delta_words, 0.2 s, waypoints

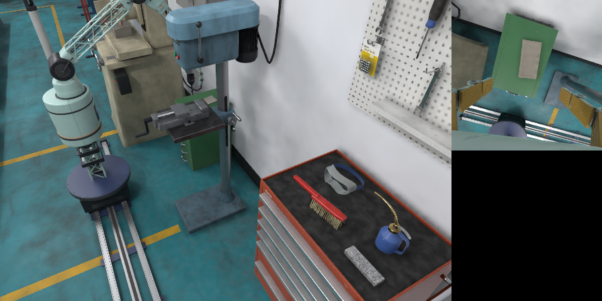R -273 1170 2246, 0 100 0, 59 0 -81, 176. Base. Camera 1405, -2 65 76, 100 2 0

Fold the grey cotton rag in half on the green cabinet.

done
